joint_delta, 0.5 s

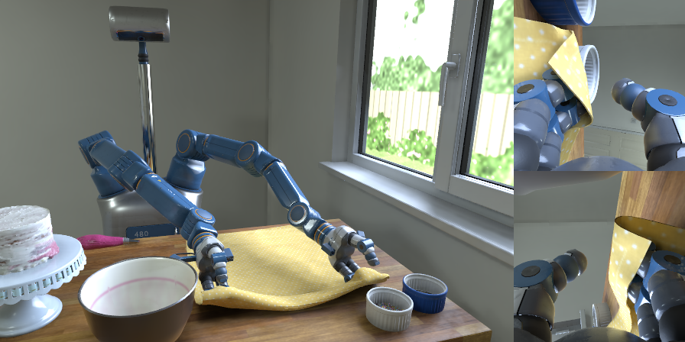R joints -18 94 20 33 -147 35 -65, 792 141 75, 97 10 -20, -20 -2 -98, 22, tips 0 -23 116, 15 21 117, -15 22 117. L joints 29 75 20 38 -2 -16 144, 808 467 75, 93 31 -22, 20 7 98, 22, tips 0 23 116, 15 -22 118, -16 -22 117. Torso joints 200. Camera 1453 34 469, -94 26 -23, 26 96 1

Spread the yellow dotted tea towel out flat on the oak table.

R498498488492623457402501t500500500i500501500m500500500 L438506325463754572423501t500500500i500500500m500500500
